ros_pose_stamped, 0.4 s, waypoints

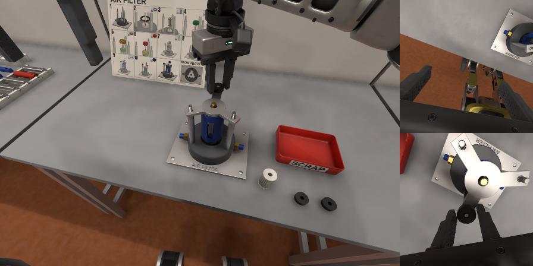R 470 -8 181, -1 -1 -100, -52 85 0, 33. L 331 229 314, 0 0 -100, 0 -100 0, 110. Base. Head 5 50. Camera 117 7 420, 64 6 -77, 9 -100 0
right_pose: {position: {x: 0.4697, y: -0.0080, z: 0.1808}, orientation: {x: 0.272, y: -0.962, z: 0.002, w: 0.007}}
right_gripper: {position: 0.0331}
left_pose: {position: {x: 0.3314, y: 0.2295, z: 0.3139}, orientation: {x: 1.000, y: 0.000, z: 0.000, w: 0.000}}
left_gripper: {position: 0.1100}
base: {forward: 0.0000, left: 0.0000, turn_left: 0.000}
head: {pan: 0.086, tilt: 0.873}

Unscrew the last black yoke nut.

right_pose: {position: {x: 0.4696, y: -0.0080, z: 0.1807}, orientation: {x: 0.284, y: -0.959, z: 0.002, w: 0.007}}
right_gripper: {position: 0.0253}
head: {pan: 0.086, tilt: 0.871}
